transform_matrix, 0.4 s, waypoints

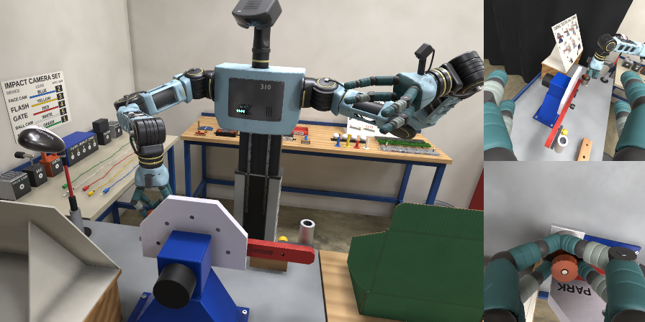R 543 -185 1049, 1 -1 -100, -30 95 -1, 0, tips 19 -8 126, 19 2 123, -19 20 130, -19 -20 131. L 542 304 1379, 39 -87 -30, -87 -45 19, 112, tips 18 66 131, 19 -66 131, -19 -66 131, -19 66 131. Base. Camera 1203 191 1513, -90 -19 -39, -22 97 4
right matrix: -0.953 -0.304 0.007 0.543 -0.304 0.953 -0.008 -0.185 -0.004 -0.009 -1.000 1.049; gripper: 0.000; thumb: 0.019 -0.008 0.126; index: 0.019 0.002 0.123; middle: -0.019 0.020 0.130; ring: -0.019 -0.020 0.131
left matrix: 0.306 -0.870 0.388 0.542 -0.185 -0.453 -0.872 0.304 0.934 0.195 -0.299 1.379; gripper: 0.112; thumb: 0.018 0.066 0.131; index: 0.019 -0.066 0.131; middle: -0.019 -0.066 0.131; ring: -0.019 0.066 0.131
base: 0.000 0.000 0.000

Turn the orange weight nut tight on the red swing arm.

right matrix: -0.888 0.459 -0.004 0.545 0.459 0.888 -0.003 -0.170 0.002 -0.005 -1.000 1.047; thumb: 0.019 0.006 0.118; index: 0.019 -0.018 0.109; middle: -0.019 -0.020 0.105; ring: -0.019 0.021 0.105
left matrix: 0.306 -0.869 0.388 0.542 -0.184 -0.454 -0.872 0.304 0.934 0.196 -0.299 1.379; index: 0.019 -0.066 0.130; middle: -0.019 -0.067 0.131
